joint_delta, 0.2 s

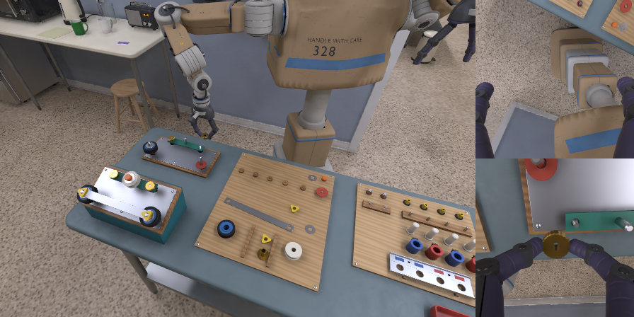R joints 97 109 -119 133 -74 -17 -126, 125 -487 996, 0 0 -100, -53 -85 0, 23, tips 0 -19 145, 0 21 146. L joints 149 27 -103 114 -83 53 -96, 282 200 1341, 0 0 -100, 0 -100 0, 126, tips 0 75 146, 0 -74 147. Torso joints 669. Base. Camera 915 -449 1653, -70 8 -71, 11 99 0

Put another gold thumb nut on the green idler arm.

R473521530488505509465485t500510497i500486496 L505496499490492506489500 T495 B500500500
